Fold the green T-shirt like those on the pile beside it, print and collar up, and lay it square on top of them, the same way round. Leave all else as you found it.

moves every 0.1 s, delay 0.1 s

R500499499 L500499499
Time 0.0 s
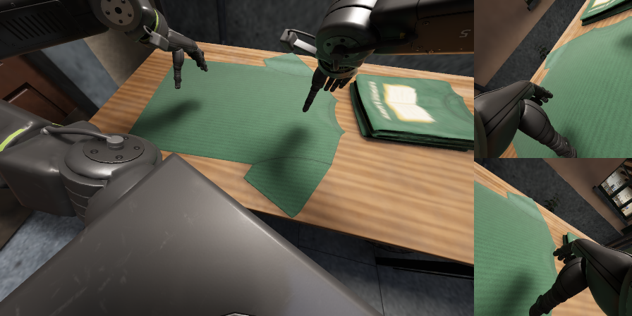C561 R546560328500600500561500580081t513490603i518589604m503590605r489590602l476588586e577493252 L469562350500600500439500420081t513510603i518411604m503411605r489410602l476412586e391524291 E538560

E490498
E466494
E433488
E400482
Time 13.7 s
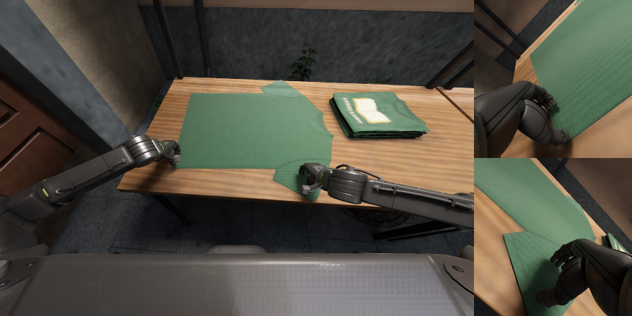C556 R560625312500600500499500600053t512507604i518572605m504572605r490573602l477574592e626562255 L440625335500600500501500400044t513489605i518432606m504432605r490432602l477430592e383577262 E500556

R500507497 L500507502
R500505498 L500505501
hold
hold
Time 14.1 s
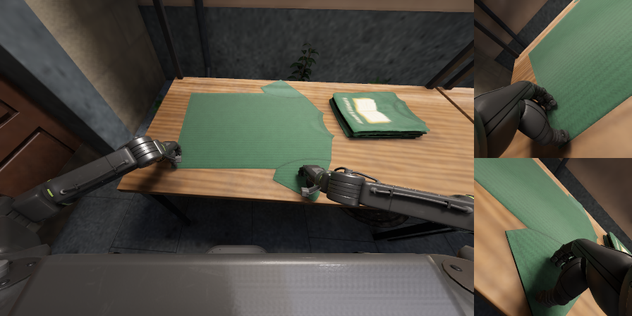C556 R560627311500600500499500600053t512507604i518572605m504572605r490573602l477574592e626562255 L440627336500600500501500400044t513489605i518432606m504432605r490432602l477430592e383579262 E500556

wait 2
R500500499 L500500499
R500501499 L500501499
R500502499 L500502499
R500503499 L500503499
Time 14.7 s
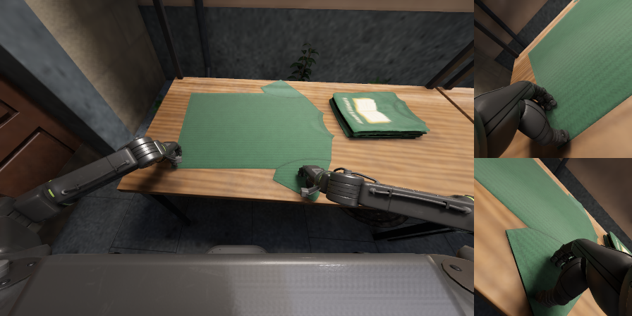C556 R560628311500600500499500600053t512507604i518572605m504572605r490573602l477574592e626563255 L440628336500600500501500400044t513489605i518432606m504432605r490432602l477430592e383579262 E500556

R500503499 L500504499
R500503499 L500504499
R500503499 L500504499
R500504499 L500504499
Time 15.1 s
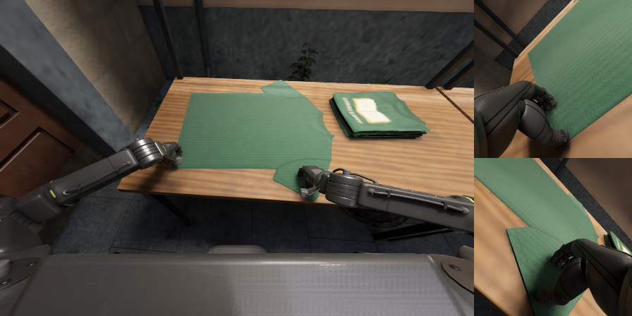C556 R560629311500600500499500600053t512507604i518572605m504572605r490573602l477574592e626563255 L440629336500600500501500400044t513489605i518432605m503432605r490432602l477430592e383579262 E500556

hold
L500503499
Ri500499501
Lm500501501
Rm500499501
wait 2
R500503499500500499500 L500503499500500500500
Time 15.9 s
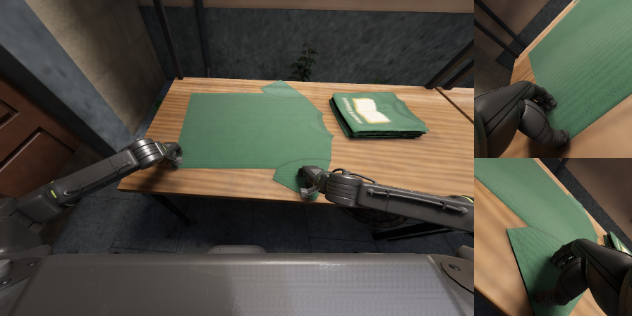C556 R560629312500600501499499600053t512506604i517572606m503572605r490573602l477574592e626563256 L440629336500600501501501400044t513489605i518433605m503432605r490432602l477430592e384580262 E500556

R500503499501500499500 L500503499502500500500
R500503499502500500500 L500502499504500500500
hold
R500502499 L500503499
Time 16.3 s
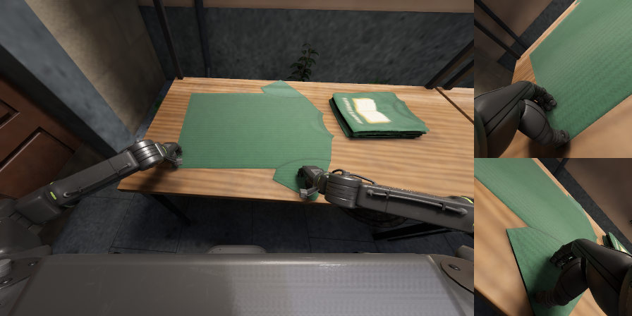C556 R560629312500600502499498600053t512506604i517572606m503572605r490573602l477574592e626564256 L440629336500600503501503400044t513490605i518433605m503433606r490432602l477430592e383580262 E500556

Ri501500499 L500503499
hold
R500503499 Lt500499499m500499499
Ri500501500 L499502499
hold
Rt501501501m500501500 Lt500499500
hold
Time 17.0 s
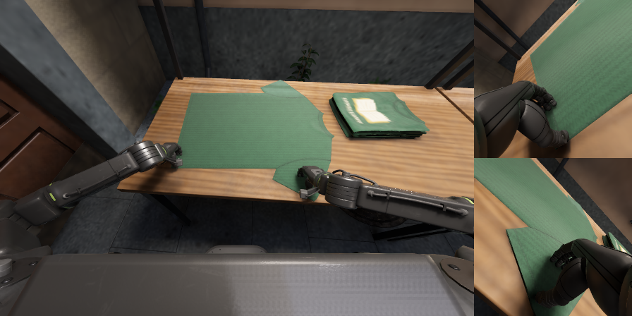C556 R560629311500600502499498600053t512507605i518572605m503572605r490573602l477574592e626563256 L440629336500600504501504400045t513489604i518432606m503432605r490432602l477430592e383580261 E500556

Lt499499501
hold
Rt501499500i499499500r500499500
Rt501506499i499495500m500498499r500493500l500494500 L500502500t500497500i500501499r500503500l500503500
R500502500500500500500t501517498i499489500m500495499 Lt500490499i500505499m500502500r500506500l500505500
R500502501t502531494i500483498m500491498l500494499 L500502501499500500500t501480497i500510499m500505500
R500502503t503535491i500481497m500488499r500495500l500496499 L500502502t502469492i500515498m500508499l500503500
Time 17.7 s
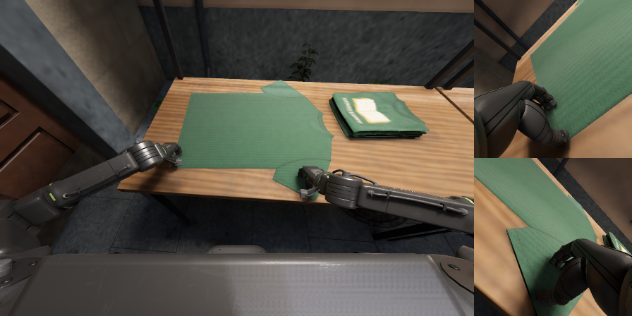C556 R559629311500600501499499600043t512512604i517566605m503570605r490567602l477568592e626563256 L440629336500600504501504400040t513486604i518435605m503433605r490435602l477434592e383579261 E500556

R500502503i500484497m500488499r500492500l500492500 L500502503t503468489i500517497m500511498r500504500l500504500
R500501502t501506499i500491499m500490500r500489500l500490500 L500501502t502482493m500510498r500506500l500507500
R500501500t499496503i500497500m500495500 L500501500t500495498i500507498m500506499
R500501501t499489505i500503501m500500501r500498500l500499500 L500502500t499506503i499502500m500501501r500502500l500502500
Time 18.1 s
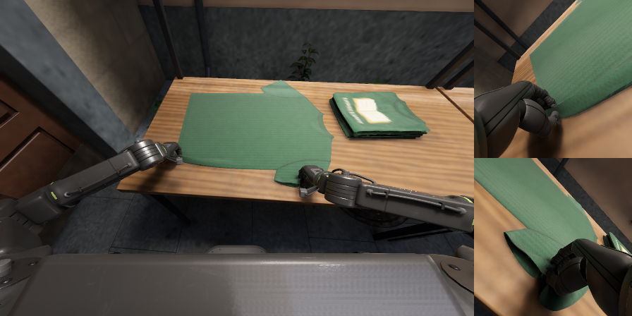C556 R560629312500600502499498600003t515539598i517551603m503557604r490558602l477559592e625564255 L440629337500600503501503400002t515460598i518446604m503443603r490441602l477440592e383580261 E500556

Rt498483505i500508502m500504501r500504500l500504500 L500502501t498515506i500497502m500498502r500499500l500499500
R500501502t499481504i500511502m500505501r500507500l500506500 Lt498520506i500494502m500497502r500498500l500497500
R500502502t499485503i500508501m500503501r500503500l500503500 L499502502t499516505i500495502m500499502r500499500l500499500
R500503503t499487502i501506501m500501501 Lt500508502i500495501m500499501r500501500
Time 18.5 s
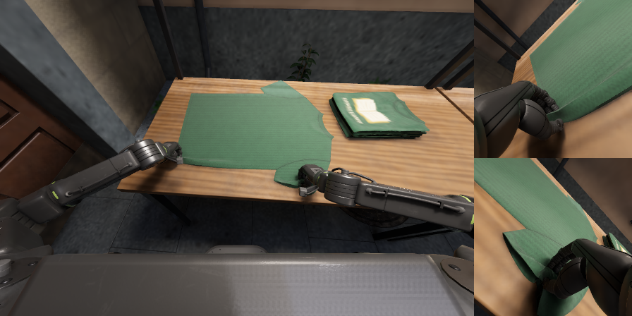C556 R560629313500600502499498600020t513526603i517557605m503560604r490561602l477562592e625564256 L440629338500600504501504400018t513475603i518446604m503443604r490441602l477440592e384580262 E500556

R500503502499500500500t499495502i500502501r500496500l500497500 L500503503t500500501i500498501m500498501r500504500l500504500
R500503502t500502500i500498500r500494500l500494500 L500503502t500494499i500501500m500499500r500507500l500507500
R500503502t501513497i500492498m500498499 L500503502t501487497i500505499m500501500
R500503503t502524491i500486496m500494498 L500503503t502479493i500509497m500504498
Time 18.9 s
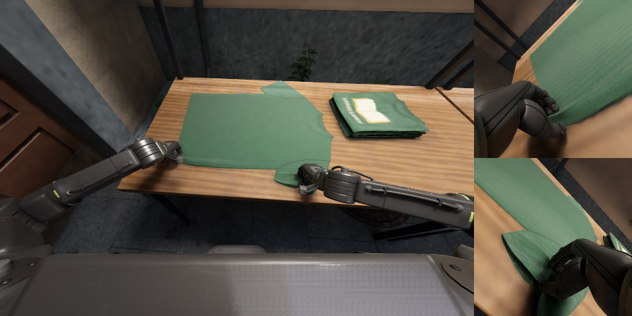C556 R560629314500600501499499600023t513524604i517559605m503560605r490557602l476559592e625564257 L440629339500600503501503400021t513477605i518445605m503443605r490446602l476444592e384580263 E500556

R500502503t504532485i500482494m500492497 Lt503473489i499514495m500507498
R500501503i499486495m500492498r500499500l500498500 L500502502t503477489i499514495m500506498r500501500l500502500
Ri499487496m500494499r500498500l500497500 Lt503478488i499514495m500506498r500501500
R500501502t503517490i499486495m500495499r500497500 L499502501t503478487i500515495m500506498r500502500l500502500
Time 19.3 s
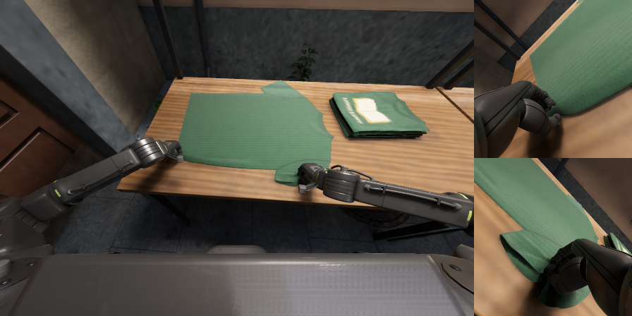C556 R559629315500600501499499600000t513541598i518551603m503553603r490554602l476556592e625564257 L440629339500600503501503400002t514463601i517449604m503448603r490449602l476447592e384580262 E500556

R500502502t504518490i499485495m500494499r500496500l501497500 L499502502t503477486i500517494m500507498r500502500l500502500
R500502503t504519489i499484494l501497500 Lm501507498r500502500
R500502503m501494498r500497500 L500502503t503476485i499518493m501508498r500502500l500502500
R500503503t505520489i500482494m501493498r500497500l500497500 L500503503t503475485r500502500l501502500
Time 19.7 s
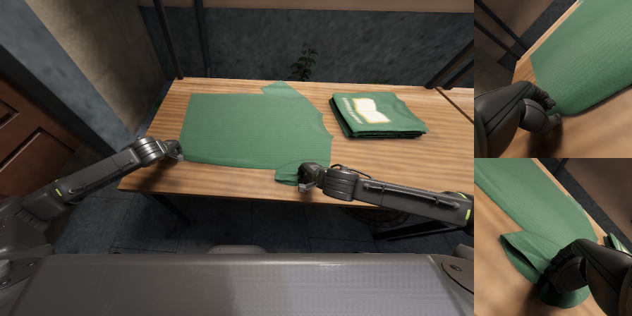C556 R559629316500600501499499600000t512542599i517551604m503551604r490551602l477552592e625565258 L440629340500600504501504400001t514463601i517450604m503449604r490451602l476449592e385581263 E500556

R500503503i500482493 L500503503m500508497r500502500
R500503503t505520488 Lt505474484i503519492r500502500l500502500
R499503503t505521487i498482492m500492497r500498500l500498500 L499502502
hold
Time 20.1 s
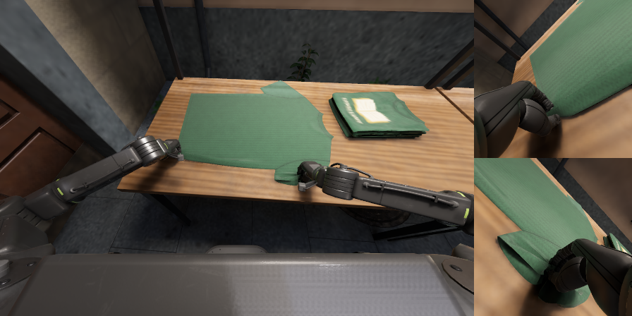C556 R559629317500600502499498600000t512542599i518550604m504551604r490548602l477550592e624565258 L440629341500600504501504400000t512463601i513450604m503450604r490453602l477451592e385581264 E500556

R500502502 L499503502
R500502501l500499500
Rt505522487
Ri499481492r500499500
hold
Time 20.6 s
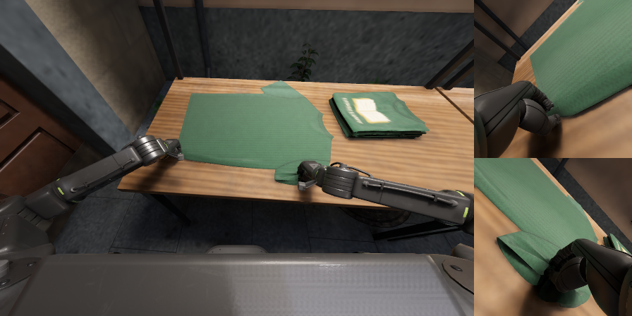C556 R559629317500600501499499600000t512543599i518550605m503550604r490547602l477548592e624565258 L440629341500600504501504400000t512463601i513450604m503450604r490454602l476452592e385581264 E500556

Rm501491496l500499500 Lm501508497
Rt507522486
R501503500
Lr500501500
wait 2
R501499501 L499501501
R500494501499500499500 L499499501498500500500
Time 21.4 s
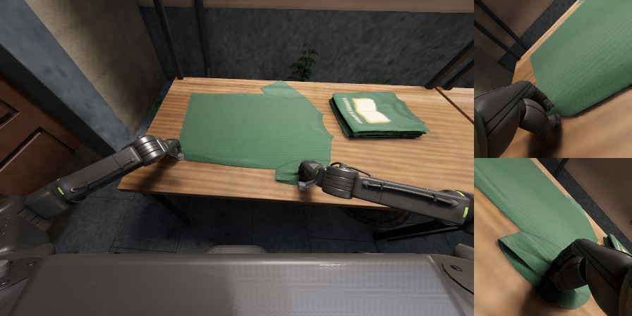C556 R559629317500600502499498600000t509543600i514551605m502551605r490546602l477547592e625565258 L440629341500600504501504400000t513463601i514450604m504451604r490454602l476452592e385581264 E500556

R500488503i502479491 L500497501
R500482504498500500500 L500495501497500500500
R500478505498500500500t507522486r500499500 L500493501497500500500
R500476506498500500500m501490496 L500491501496500500500
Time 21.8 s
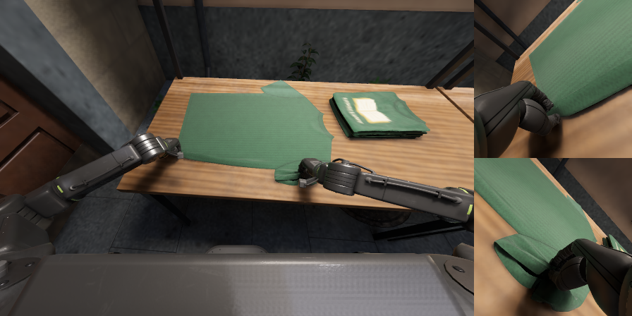C556 R559625317500600500499500600000t511543600i518550605m503551605r490546602l477547592e625564258 L440628341500600501501501400000t513462601i514450604m504450604r490454602l476452592e385581264 E500556

R500475508498500500500 L500490502496500500500i503520492l500501500
R500474511498500500500l500499500 L500490503495500500500t505474484
R499473513498500500500 L500490504495500500500
R499472516498500500500 L500489505495500500500t504473483r500501500
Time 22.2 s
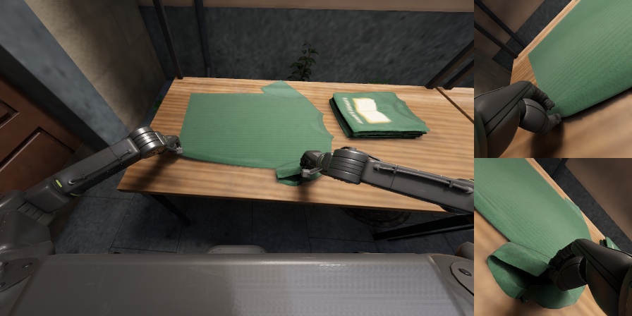C556 R560618320500600498499502600000t511543600i518549605m503551605r490545602l477547592e625562259 L440625342500600497501497400000t514463602i515450605m504451604r490454602l476453592e386580266 E500556

R500472519497500500500 L500489506495500500500m500509496
R500472522497500500500 L499489507494500500500e504492514
R500473526497500500500 L500490507494500500500e504490515
R500474529497500500500 L499490508494500501500e504489516
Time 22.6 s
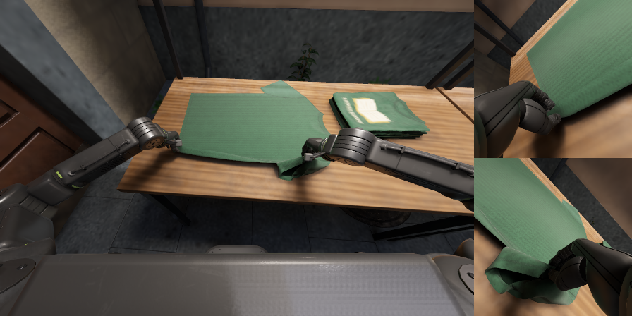C556 R559609326500600495499505600000t511543600i518549605m503551605r490545602l477546592e624560263 L440622344500600491501491400000t514462602i516450605m504451604r490455602l476453592e387579269 E500556

R499476532e490496525 L500490509494500500500e505490516
R499478534497500500500e489491527 L500491510494500500500e506490517
R499481537e488486529 L500492511494500500500e507490517
R500483539497500500500e487483530 L500493512494500500500e508491517
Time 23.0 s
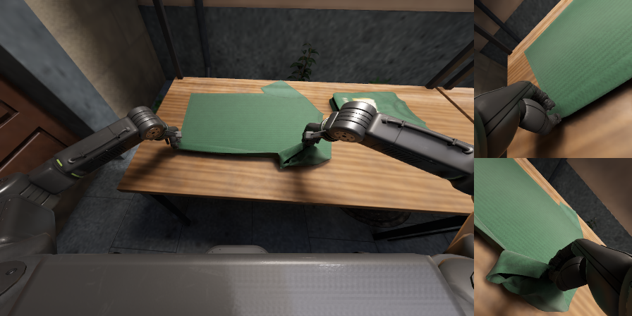C556 R559602336500600491499509600000t511543600i518549605m503551605r490545602l477546592e621559270 L440620346500599484501484401000t514462602i516450605m504451604r490455602l476453592e388575274 E500556

R500487541e485481530 L499494512494500500500e509491518
R500490542497500500500e483481530 L500495512493500500500e509492517
R500494542e481486530 L500497512493500500500e510492517
R500497542498500500500 L500498512493500500500e511493517
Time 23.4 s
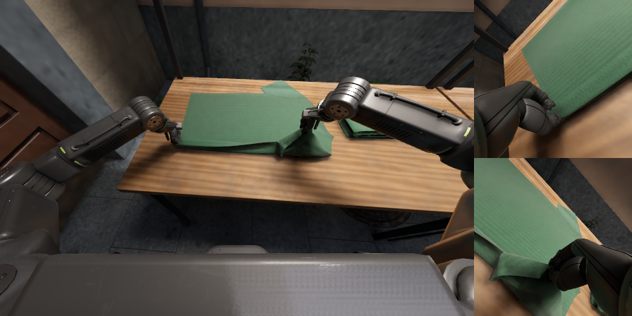C556 R559599349500599488499512599000t511543600i518549605m503551605r490545602l477546592e617554279 L440618350500597477501477403000t514462602i516450605m504451604r490455602l476453592e390573278 E500556

R501502542498500500500 L500499512494500500500e511492517
R501506541497500500500 L500500512494500500500e511492516
R500510539t506522486 L500501511494500500500e511492516
R500513538498501499500 L500503511494500500500e512493516
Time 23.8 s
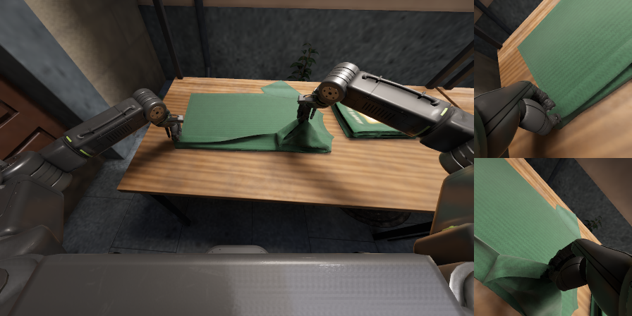C556 R559600362500599484499516599000t511543600i518549605m503550605r490545602l477546592e610552287 L440618354500595470501470405000t514462602i516450605m504451604r490455602l476453592e393570283 E500556

R500516535498500499500 L500504510494500500500e512494515
R500518533498500499500m501490495r500499500 L500504510494500500500e513494515
R500521529498500500500t506522485 L500505508494500500500e512494514
R500523527498500500500 L500506507494500500500e512495513
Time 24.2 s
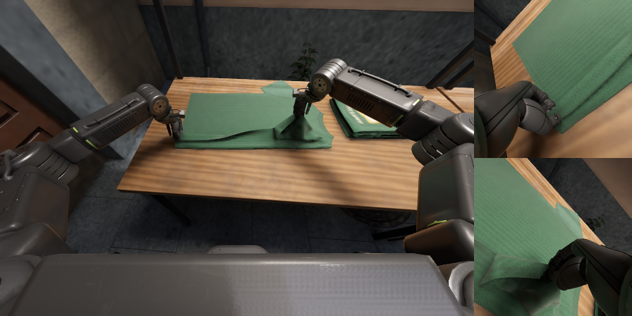C556 R559604373501598481499519598000t511544600i518550605m503551605r490544602l477546592e603554294 L440619357500593464501464407000t514462602i516450605m504451604r490455602l476453592e396568288 E500556

R500525523498500500500 L500507507495500500500e512496512
R500526520498500500500 L500507506495500500500e512495512
R500526517498500500500 L500507505495500501500e512495511
R500525514 L500507504495500500500e511495510
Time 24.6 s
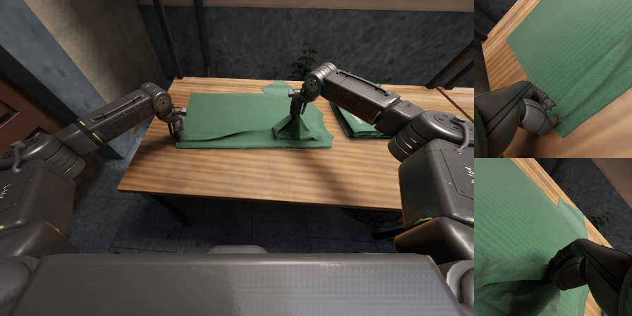C556 R559611380500598478499522598000t511544600i518550605m503551605r490544602l477546592e595556300 L440622359501591458501458409000t514462602i516450605m504451604r490455602l476453592e399566291 E500556

R500524511498501499500 L500507503496500500500e510496509
R500523509 L500506503496500500500e510496509
R500521507499500500500 L500506502e509497508
R500520505499500500500 L500505501497500501500e509496508
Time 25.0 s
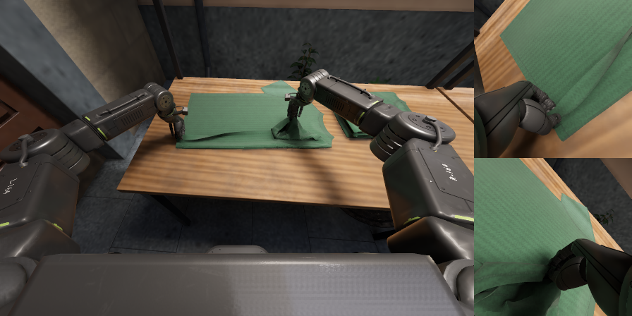C556 R559619384501597476499524597000t511544600i518550605m503551605r490544602l477546592e589560303 L440624360500588453501453412000t514462602i516450605m504451604r490455602l476453592e402565294 E500556

R500518503499500500500 L500504501497500500500e508495507
R500515502 L500504500497500500500e508496507
R500510501 Le506497505
hold
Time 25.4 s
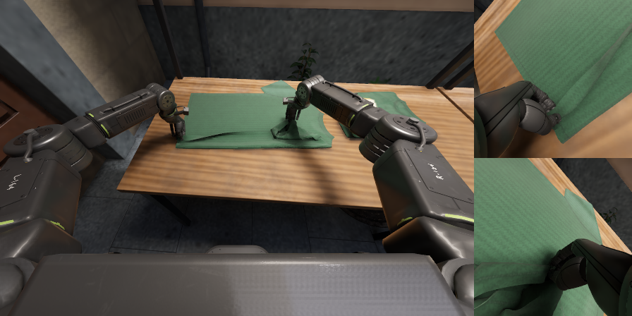C556 R559625386501597474499526597000t511544600i518550605m503551605r490544602l477546592e584562304 L440626360500587450501450413000t514462602i516450605m504451604r490455602l476453592e404563296 E500556

hold
R501500498500500500500
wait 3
R500499501502500500500 L500500501501500500500
R499499503504500500500 L500500503503500500500e502498502
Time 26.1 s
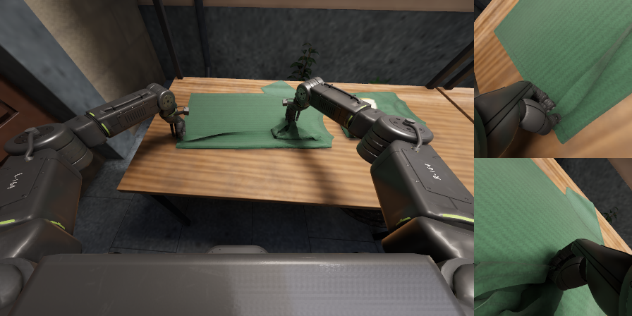C556 R559626386501597474499526597000t511544600i518550605m503551605r490544602l477546592e584563304 L440626361500587450501450413000t514462602i516450605m504451604r490455602l476453592e404563296 E500556

R499499505506500500500 L501500505505500500500e501495502
R499499506508500500500 L501499507507500500500e500494502
R499500507509500500500 L501499508508500500500e499496500
R499500508510500500500 L501499509508500500500e500498500
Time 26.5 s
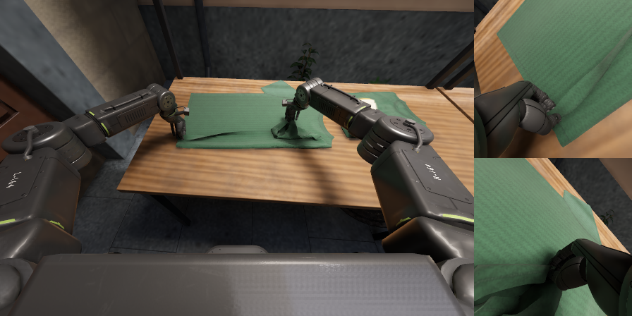C556 R559626388501598479499521598000t511544600i518550605m503551605r490544602l477546592e584563304 L440626362500588453501453412000t514462602i516450605m504451604r490455602l476453592e404562296 E500556

R499500507509500501500 L501500508507500500500
R499500506508500501500t506522486 L500500507506500500500t504474484m500508497
R499499504506500501500t504514492i498484494m500492497r500502500l500502500 L500499505506500500500t502481490i501516494m500506498r500498500l500499500
R500499503506500500500t502498501i499494498m500497499r500505500l500505500 L500499503507500500500t500497499i502506498m500501500r500495500l500495500
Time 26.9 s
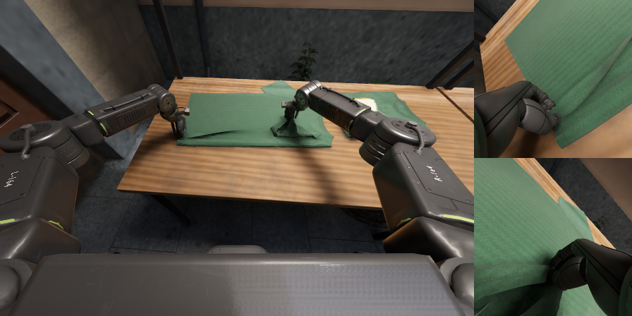C556 R559626391500599488499512599000t511544600i518550605m503551605r490544602l477546592e585564303 L440626365500592460501460408000t514462602i516450605m504451604r490455602l476453592e404561296 E500556

R500499502506500500500t502483504i500503500m500503500r500510500l500507500 L500499502508500500500t499511503i502497500m500496501r500493500l501494500
R500499502506500500500t502484505i501501500m501500500r500505500l500505500 L500499502510500500500t498511503i501499500m500497501l500494500
R499499502507500500500t503477504i500507500m501506500r500508500l500507500 L500499502511500500500t498516502i500493500m499493500r500492500l500493500
R499499503507500500500t501491501i500502500m500502500r500502500l500503500 L500499502512500500500t499507501i500498500m499498500r500497500l500497500
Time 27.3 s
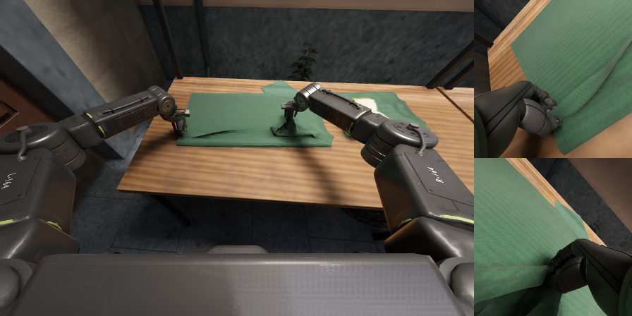C556 R558626392500600494499506600006t512533603i518551605m503552605r490551602l477552592e587565302 L440626367500595468501468405009t513469604i518448605m504448605r490449602l477448592e402561295 E500556

R499499503508500500500t500492500i500507500m500507500r500507500l500507500 L501498502513500500500t500507500i500494500m500494500r500493500l500493500
R500499503509500500500t499501500i500501500m500501500r500502500l500502500 L500498503513500500500t500501500i500498500m500499500r500498500l500497500
R500499504509500500500t499495500i500506500m500506500r500507500l500507500 L501498503514500500500t500505500i500494500m500494500r500494500l500494500
R500499504509500500500t500499500i500502500m500502500r500502500l500503500 L500499503514500499500t500501500i500498500m500498500r500498500l500498500
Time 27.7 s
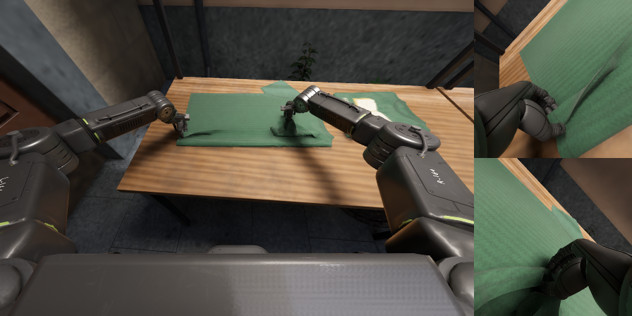C556 R558626394500600502499498600023t513521605i518557605m504557605r490557602l477558592e588566302 L440626368500598480501480402023t512479605i518443605m503443605r490443602l477441592e399562292 E500556

R500499503508500500500t500494500i500506500m500506500r500506500l500507500 L500499503514500499500t500506500i500494500m500494500r500494500l500494500
R499499503508500500500t500499500i500501500m500501500r500501500l500501500 L500499503513500500500t500502500i500499500m500499500r500499500l500498500
R499499503508500500500t500494500i500506500m500506500r500506500l500506500 L500499502512500500500t500506500i500494500m500495500r500494500l500494500
R499499503508500500500t500498500i500501500m500501500r500501500l500501500 L501499502511500500500t500502500i500499500m500499500r500499500l500499500
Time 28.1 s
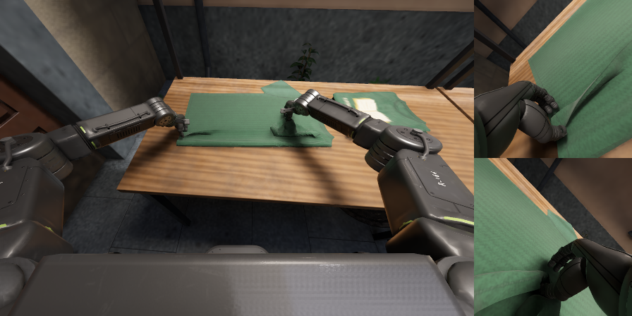C556 R558626396500599511499489599031t513518605i518561605m504561605r490562602l476564592e589567300 L440626370500600495501495400032t512483605i518438605m503438605r490438602l476436592e396563289 E500556

R500499502507500500500t500494500i500506500m500506500r500506500l501506500 L500499501510500500500t500506500i500494500m500494500r500494500l500494500
R500500501506500500500 L500499501509500500500
R500500500t500496500i500504500
Rl500501500
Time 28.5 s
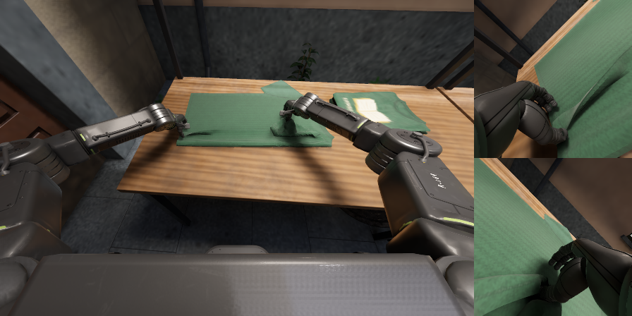C556 R558626397500598519499481598040t512513605i518566605m504566605r490566602l477568592e590568300 L440626372500600506501506400041t512487605i518434605m503434605r490433602l476431592e395565287 E500556

L501499500
hold
hold
hold
R500499501502500500500 L500499501501500500500
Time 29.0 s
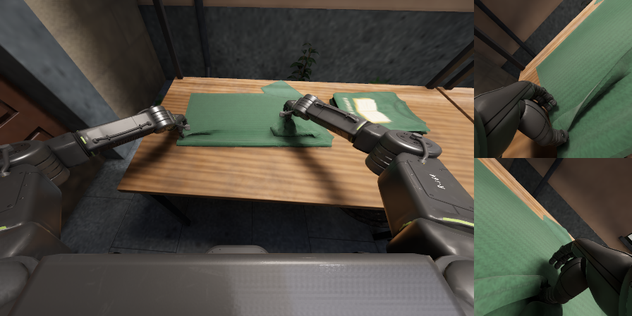C556 R558626397500598520499480598043t512511605i518567605m504567605r490568602l477569592e590569299 L440626372500600508501508400044t512489605i518432605m503432605r490432602l476430592e394565287 E500556

R500498503504500500500 L500499503502500500500
R500498505506500500500 L500500505503500500500
R500498506507499500500 L500499507504501500500
R500498507508500500500 L500499508505501500500e504500504
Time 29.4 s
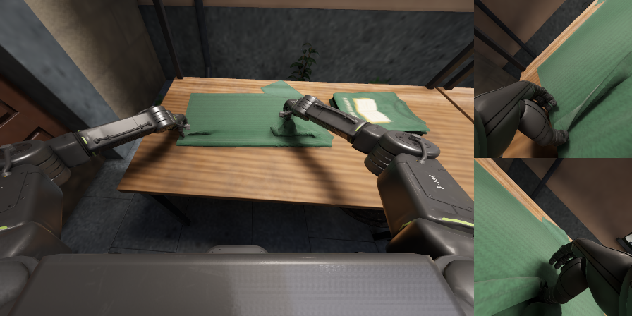C556 R558625399500597524499476597044t512511605i518567605m504567605r490568602l477569592e590569299 L440626373500599510501510401044t512489605i518432605m503432605r490432602l476430592e395566287 E500556

R500497508510500500500 L500498510506500500500
R500497509511500501500 L500498511506500500500
R499496510512500501500 L500498513506500500500
R499496511511500501500 L500497514506500500500
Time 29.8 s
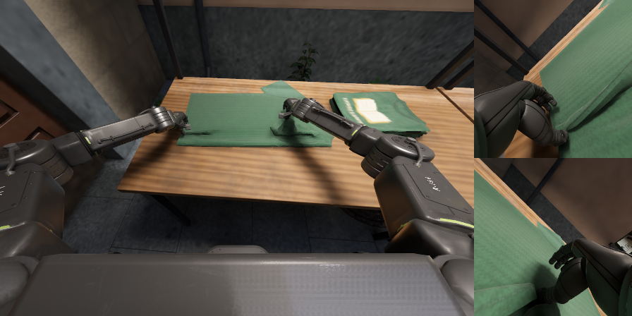C556 R558625402500594534499466594044t512511605i518567605m504567605r490568602l477569592e589572299 L440626377500599516501516401044t512489605i518432605m503432605r490432602l476430592e396566288 E500556

R499495511511500500500 L499497515506500500500
R500494512510500500500 L500496515
R500494512509500500500 L499495515504500500500
R499493511508500500500 L500493515503500500500
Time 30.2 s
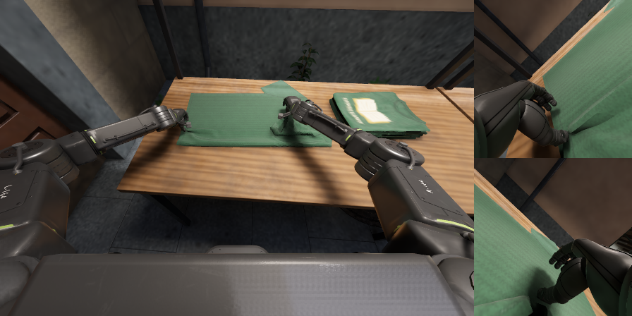C556 R558623406499590544499456590044t512511605i518567605m504567605r490568602l477569592e587575298 L440625382500598521501521402044t512489605i518432605m503432605r490432602l476430592e397567289 E500556

R500493511507500500500 L500492515503500500500
R500492510506500500500 L499492514503500500500
R499492509506500500500 L499492513503500500500
R500493508505500500500 L499492511
